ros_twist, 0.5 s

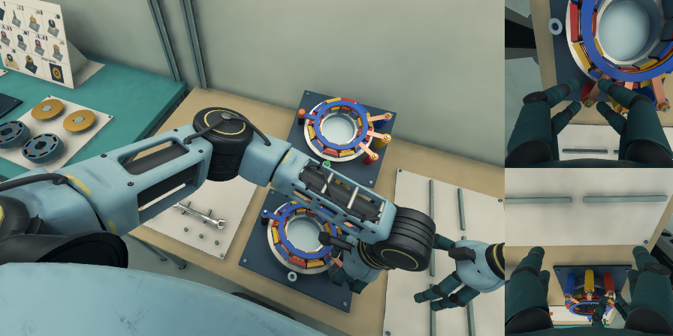R 351 -291 987, 0 26 -97, -100 1 0, 112, tips 19 -66 132, 19 66 131, -19 66 131, -19 -66 131. L 294 -120 974, 0 9 -100, 100 2 0, 22, tips 19 19 131, 19 -19 131, -19 -19 132, -19 19 131. Base. Camera 119 24 1530, 51 21 -83, 38 -93 0

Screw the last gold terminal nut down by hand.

right_twist: {linear: {x: 0.000, y: 0.000, z: 0.000}, angular: {x: 0.00, y: 0.00, z: 0.00}}
right_gripper: {position: 0.112}
right_thumb: {thumb_x: 0.000, thumb_y: 0.000, thumb_z: 0.000}
right_index: {index_x: 0.000, index_y: 0.000, index_z: 0.000}
right_middle: {middle_x: 0.000, middle_y: 0.000, middle_z: 0.000}
right_ring: {ring_x: 0.000, ring_y: 0.000, ring_z: 0.000}
left_twist: {linear: {x: -0.025, y: -0.025, z: 0.003}, angular: {x: 0.00, y: 0.00, z: 2.00}}
left_gripper: {position: 0.022}
left_thumb: {thumb_x: 0.000, thumb_y: 0.000, thumb_z: 0.000}
left_index: {index_x: 0.000, index_y: 0.000, index_z: 0.000}
left_middle: {middle_x: 0.000, middle_y: 0.000, middle_z: 0.000}
left_ring: {ring_x: 0.000, ring_y: 0.000, ring_z: 0.000}
cmd_vel: {linear: {x: 0.000, y: 0.000}, angular: {z: 0.000}}
